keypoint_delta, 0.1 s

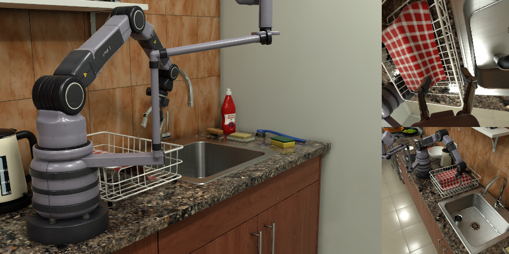R -140 296 1531, -29 94 -18, 61 32 72, 65. Camera 1381, 0 19 98, 100 2 0

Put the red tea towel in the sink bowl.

R453503490498487480493501477
